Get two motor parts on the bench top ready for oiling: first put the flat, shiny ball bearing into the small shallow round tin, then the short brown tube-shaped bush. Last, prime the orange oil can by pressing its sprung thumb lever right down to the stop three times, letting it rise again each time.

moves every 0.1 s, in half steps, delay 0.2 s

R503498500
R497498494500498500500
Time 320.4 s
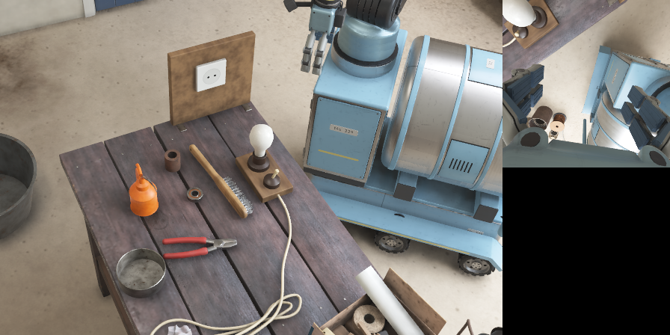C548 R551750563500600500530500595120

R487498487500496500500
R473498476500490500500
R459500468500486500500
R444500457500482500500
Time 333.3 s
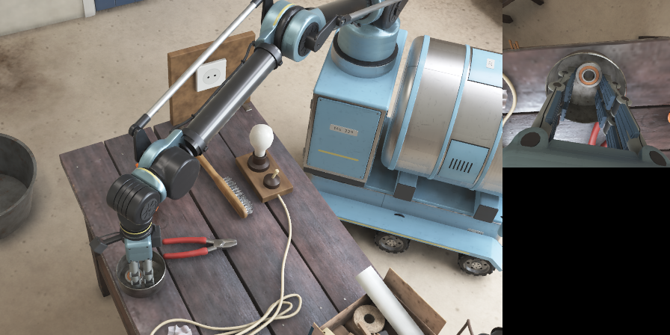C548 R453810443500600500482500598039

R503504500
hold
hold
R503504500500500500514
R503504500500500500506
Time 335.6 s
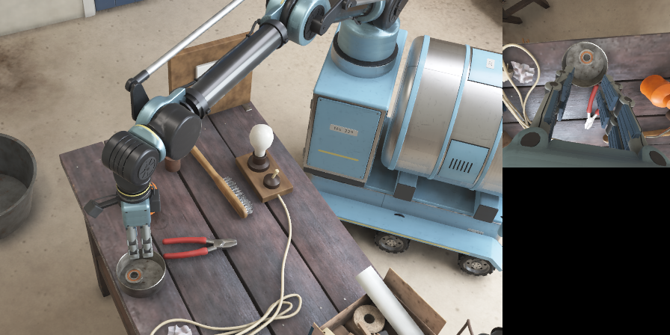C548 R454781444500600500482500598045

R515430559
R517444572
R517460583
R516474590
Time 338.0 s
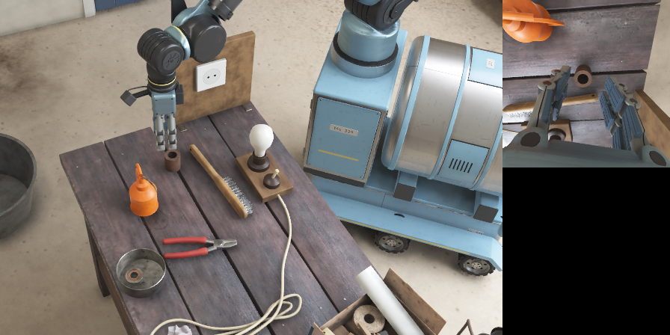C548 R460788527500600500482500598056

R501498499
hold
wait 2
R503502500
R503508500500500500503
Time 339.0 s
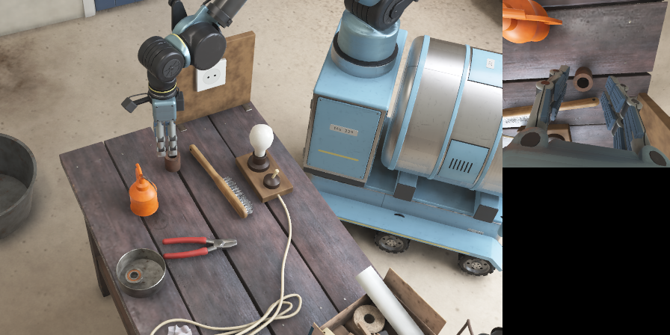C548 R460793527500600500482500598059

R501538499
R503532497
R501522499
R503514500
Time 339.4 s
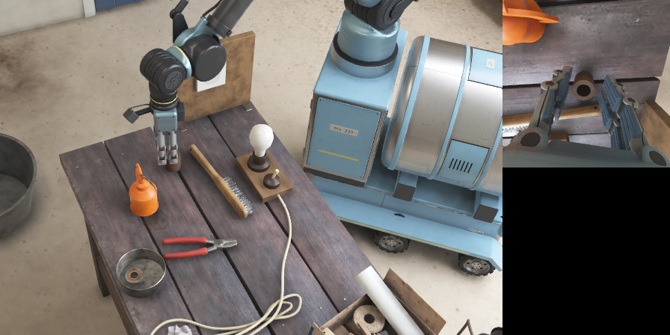C548 R460800527500600500482500598052

R501506501
hold
hold
hold
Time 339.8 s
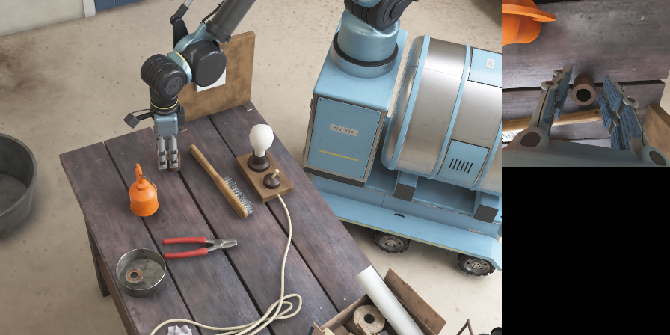C548 R460804527500600500482499598052

R499498499500500500495
R497500497500500500488
hold
hold
hold
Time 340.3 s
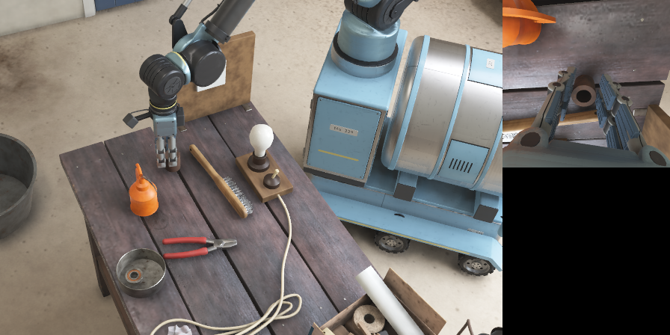C548 R460804527500600501482499598040

R501498499500500500490
hold
hold
hold
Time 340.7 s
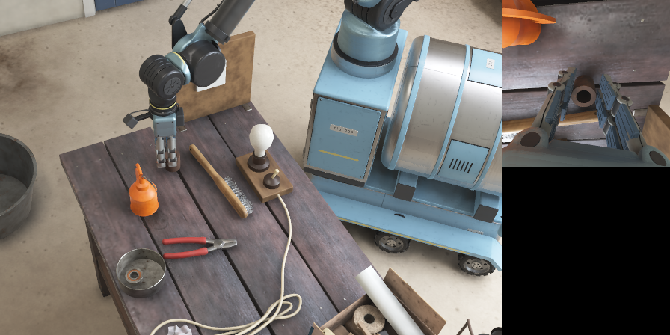C548 R460804526500600500482500598039

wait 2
R503488500
R501474501
R501454501
R501436504
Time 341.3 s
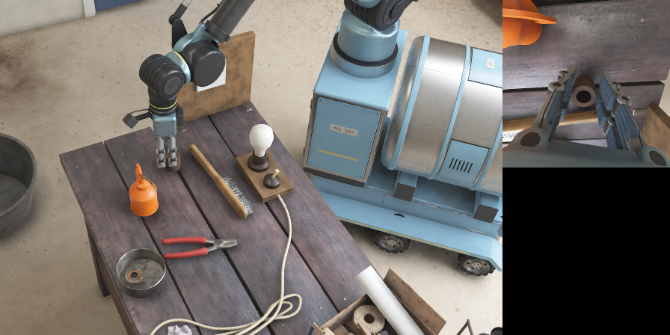C548 R460803526500600500482500598039

R503420503
R503414503
R501410499
R498410493
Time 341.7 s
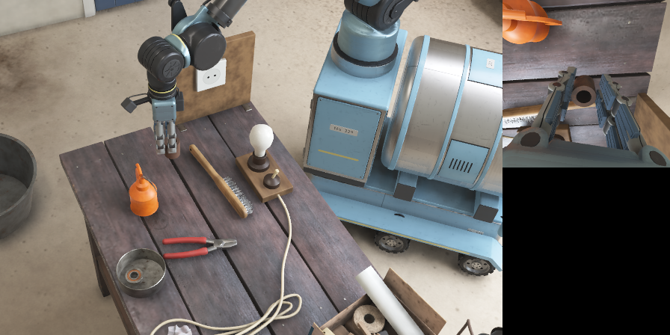C548 R460790527500600500482500598039

R504414479
R509418464
R513424452
R510430443
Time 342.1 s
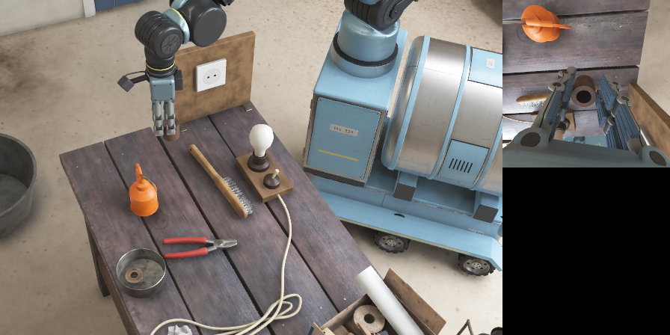C548 R460772525500600501482499598039

R512442433
R512454428
R512460419
R509464416
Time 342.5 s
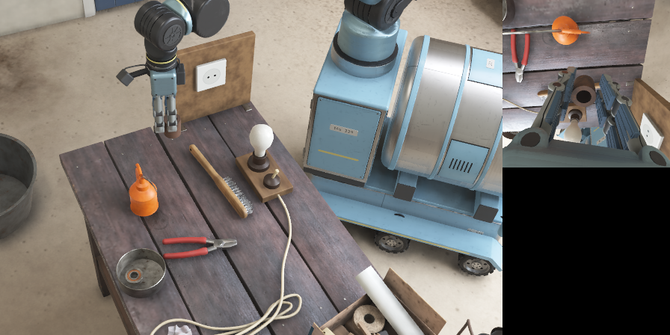C548 R462759512500600501482499598039

R506474414
R503482414
R497488414
R494488414
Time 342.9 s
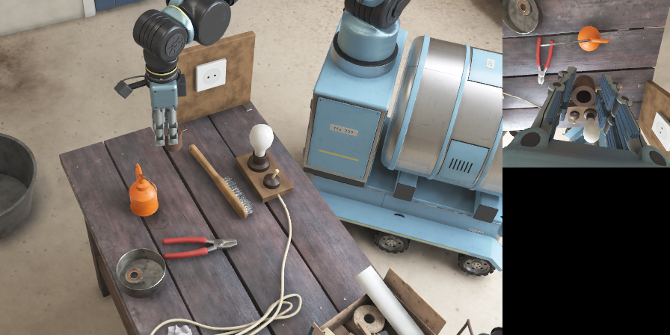C548 R464754498500600501482499598039

R492494414
R492498411
R490504410
R490508410
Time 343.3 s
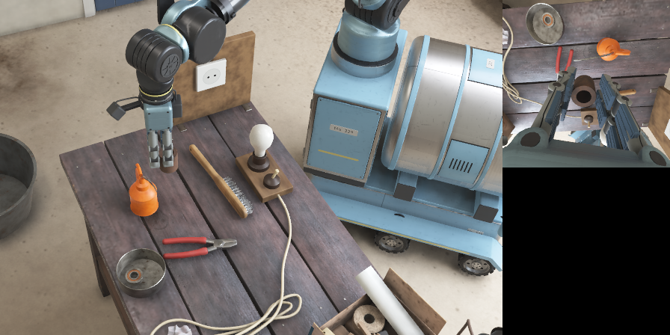C548 R462752478500600501482499598039

R487518412
R489528417
R485544427
R483556437
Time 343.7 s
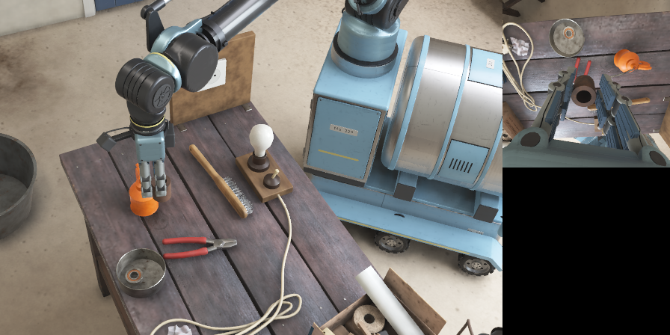C548 R460755460500600501482499598039

R484568451
R488574463
R490580473
R495578479
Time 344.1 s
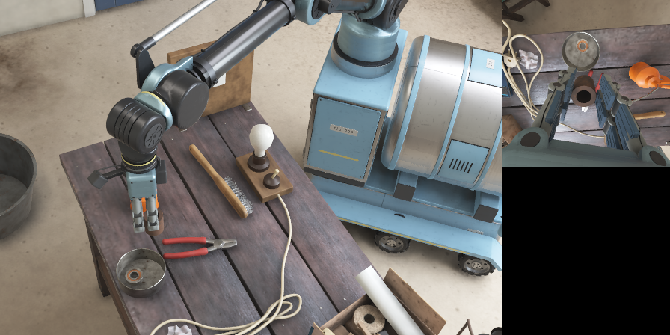C548 R457767448500600501482499598039

R498572487
R501562493
R500548497
R501532499
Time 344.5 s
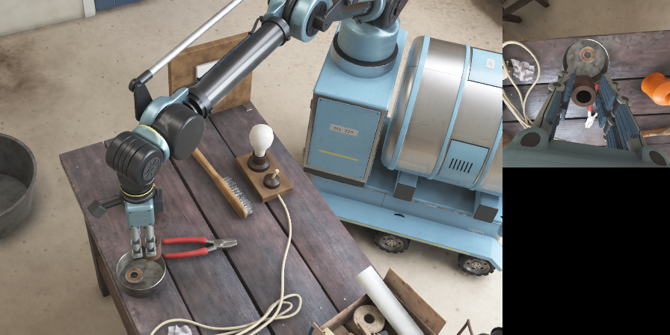C548 R456783444500600500482500598039

R501512501
R503502500
hold
hold
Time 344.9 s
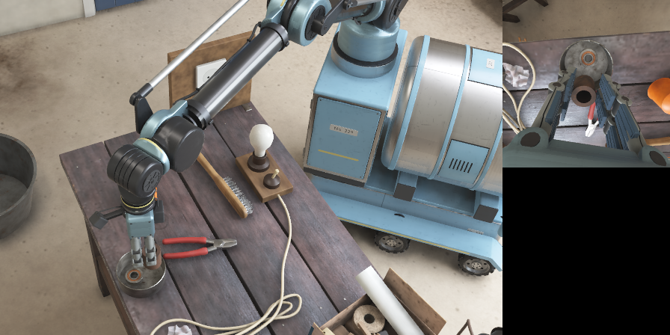C548 R455790444500600500482500598039

R503498500
R503502500
R501510499
R501516499
R501522499
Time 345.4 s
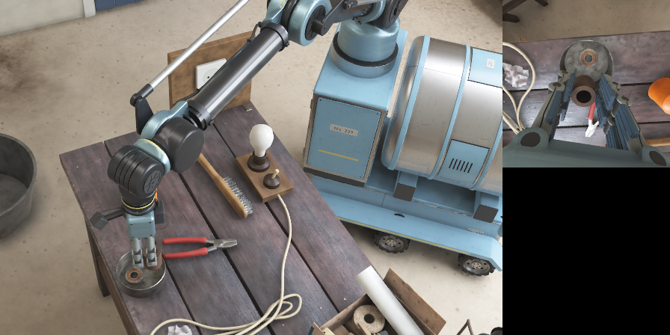C548 R456790444500600500482500598039

R501526499
R500530497
R501530499
R501526499
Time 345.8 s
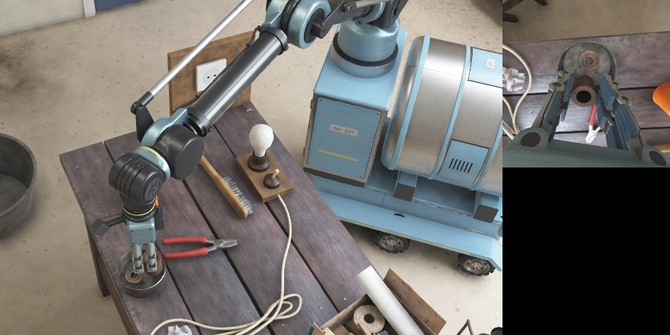C548 R456795443500600500482500598039

R504520499
R504514499
R503508500
hold
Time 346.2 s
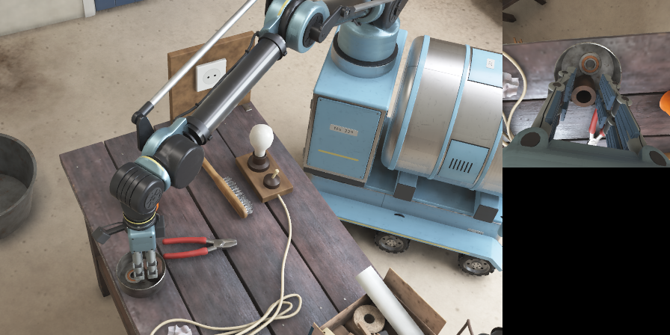C548 R456802443500600500482500598039

hold
R503498500
hold
hold
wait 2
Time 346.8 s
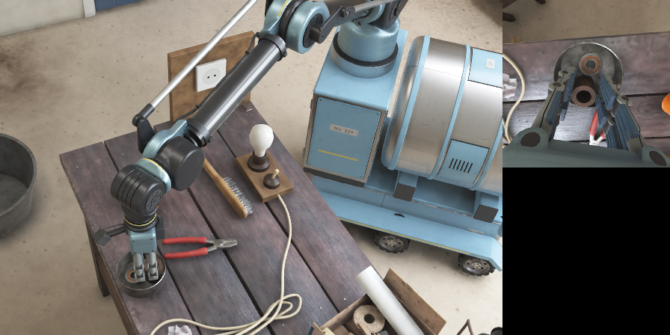C548 R456803443500600500482500598039

hold
R501500499500500500514
R501500499500500500505
hold
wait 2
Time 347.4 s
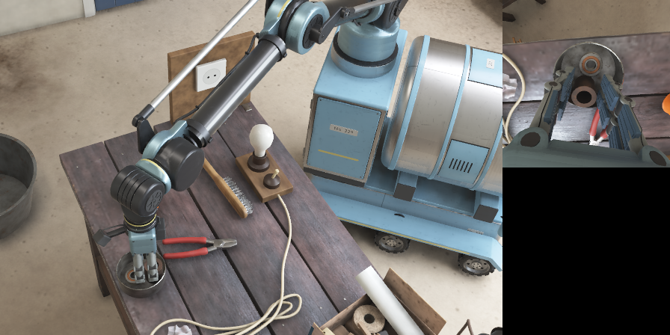C548 R456803443500600500482500598043

hold
R503486500
R503472500
R501452499
R500438500
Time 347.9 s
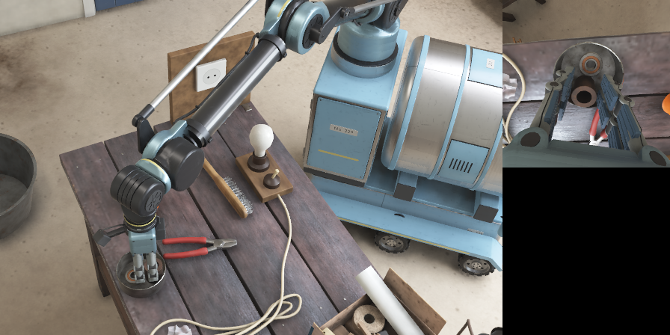C548 R456803443500600500482500598044

R500422503500496500500
R501414504500494500503
R500410506500492500503
R500410511499492501491
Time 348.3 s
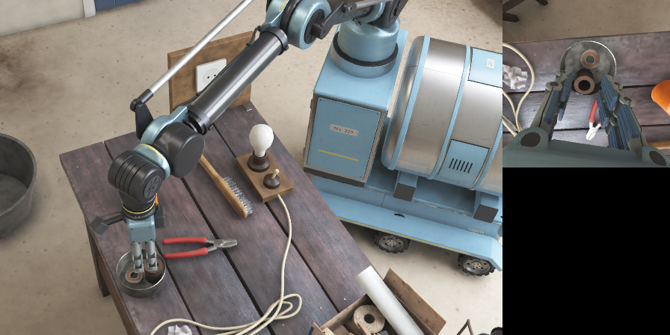C548 R456791443500600501481499598044

R498412525499492501500
R495416540500492500495
R490428557500492500500
R488440569500492500494
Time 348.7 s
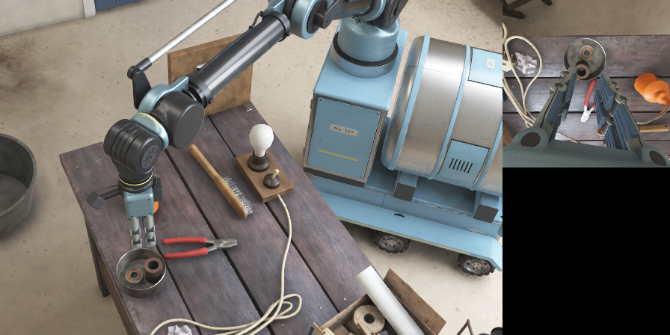C548 R455775445500600500476500597036

R487456579500492500500
R486470584500492500494
R484480585500492500500
R480486587501492501496
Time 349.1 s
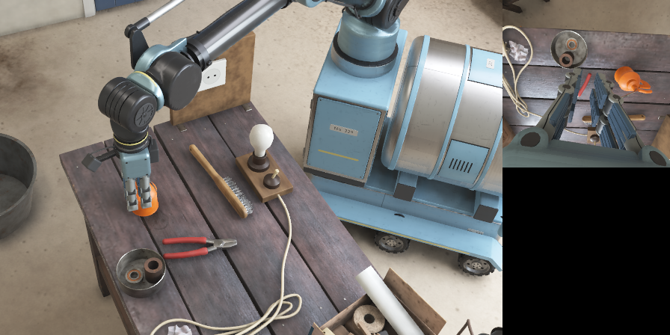C548 R453761457500600500471500596022

R480494587501490501500
R476498591500490500495
R477504589501492499500
R479510588503492500500
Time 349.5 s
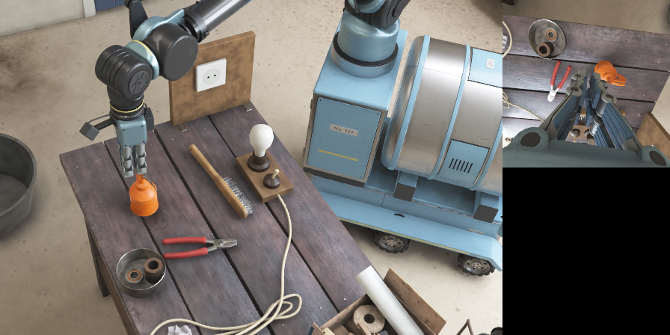C548 R449758475500600500465500594007

R483526575503492500500
R487542562500492500500
R492558540500494500500
R499560521501494501500
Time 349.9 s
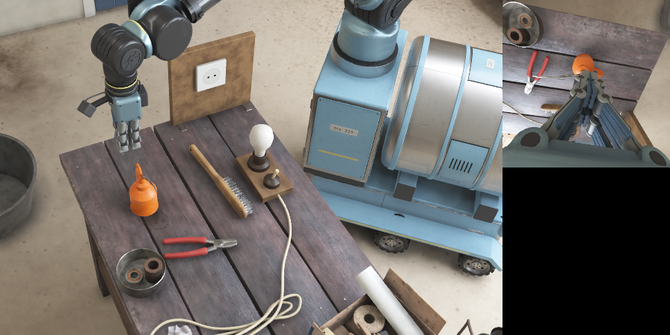C548 R443761495500600500459500591000

R500552506503494500500
R499534501
R500516500
hold
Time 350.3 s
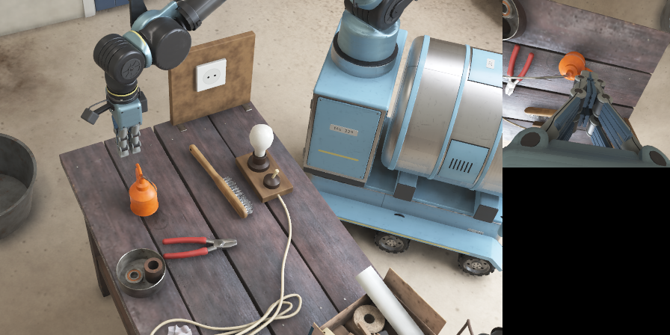C548 R442772500499600500455500589000

hold
hold
R503502500499500501500
R503506500499502504500
R504510499496504507500
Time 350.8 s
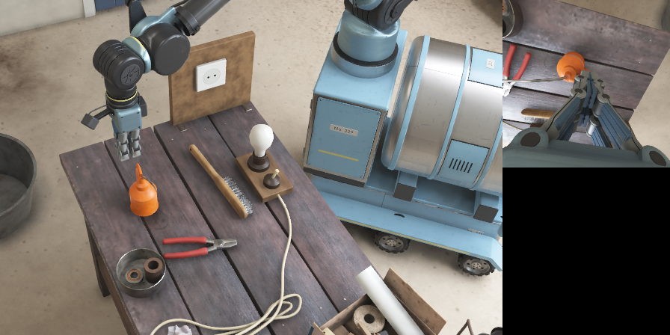C548 R442775500500600500454500589000

R506512497496506510500
R507516498495506511500
R508518500495508514500
R507518501495508514500
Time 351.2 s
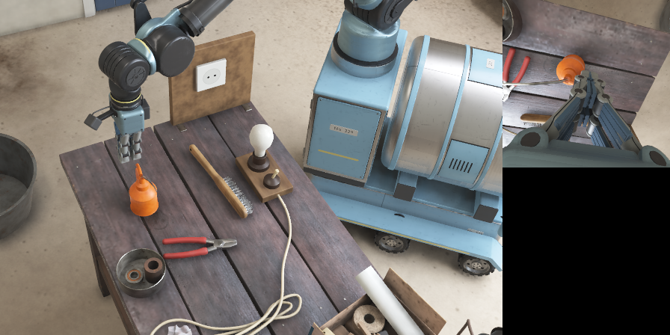C548 R442777500496600498456500590000

R506514503495506511500
R504510501496504507500
R503506500497502506500
hold
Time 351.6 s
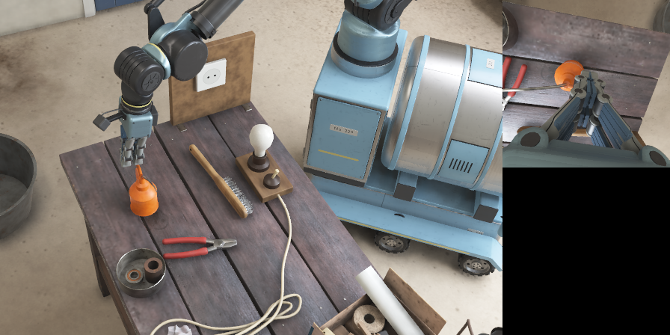C548 R443781501487599495461500592000

R501500501
hold
hold
R503502500
R503508500
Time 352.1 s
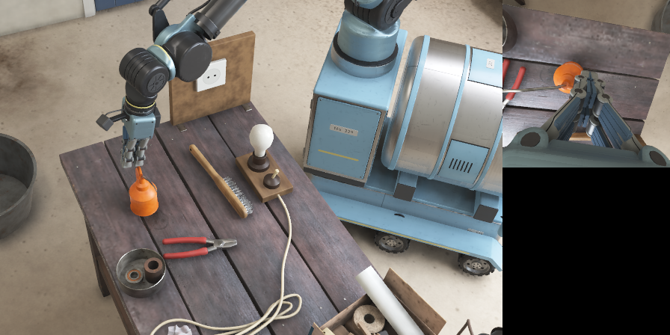C548 R443782501484599493462500592000

R501510501
R500510500
R501508499
R501508499
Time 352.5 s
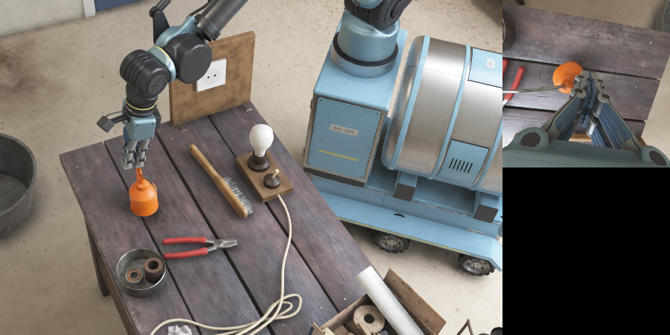C548 R444784501484599493462500592000

R501506499
hold
hold
hold
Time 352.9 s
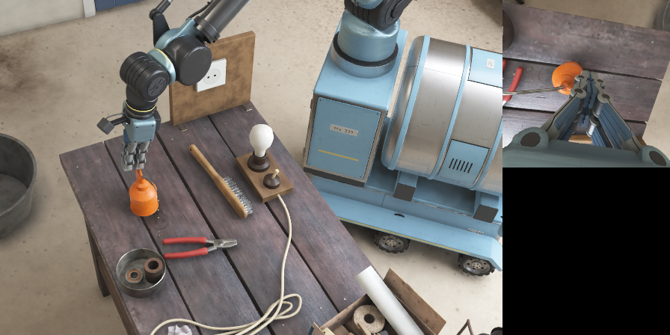C548 R444785501484599493462500592000

hold
hold
R501504499
R500506500
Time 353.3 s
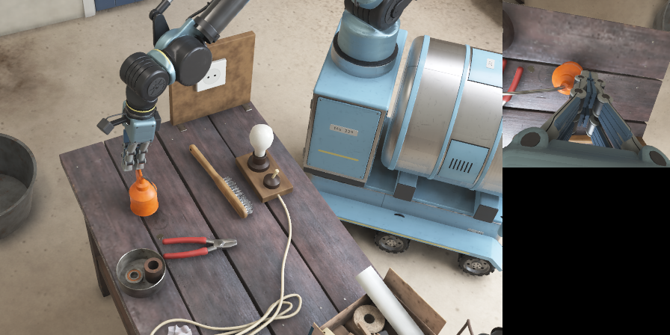C548 R444785501484599493462500592000

R500506500
hold
hold
hold
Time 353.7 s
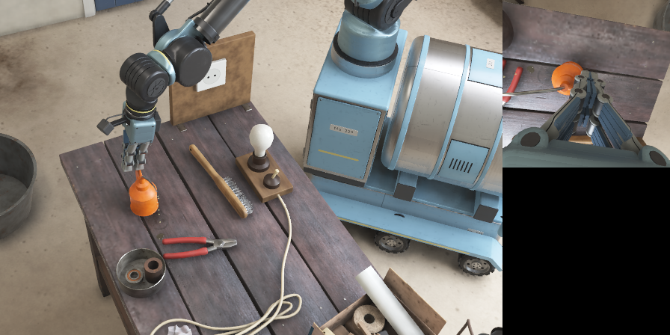C548 R444786501484599493462500592000

hold
R501506499
R501510499
hold
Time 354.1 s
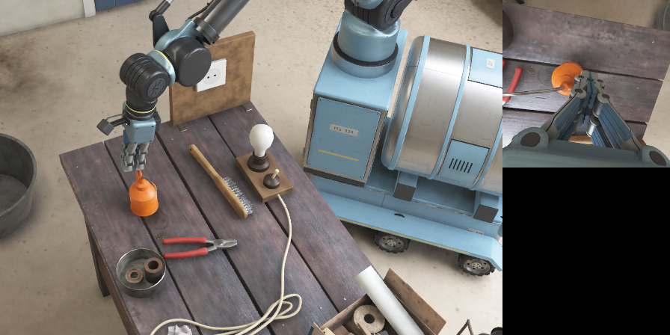C548 R444786501484599493462500592000

hold
hold
hold
R501508499
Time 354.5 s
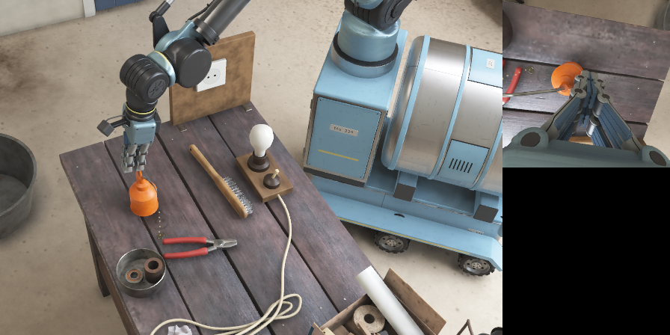C548 R444787501484599493462500592000

R501510499
R501512499
hold
R501510499
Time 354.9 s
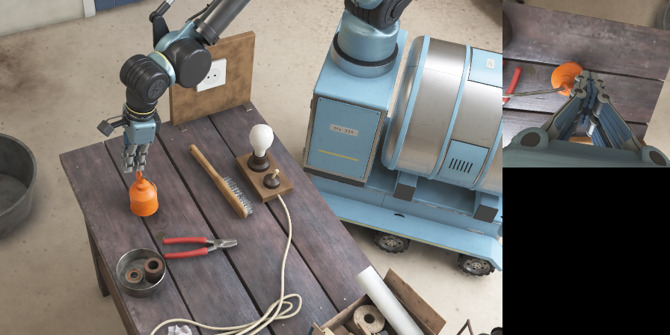C548 R444787501484599493462500592000

hold
hold
R501504499
R500496500
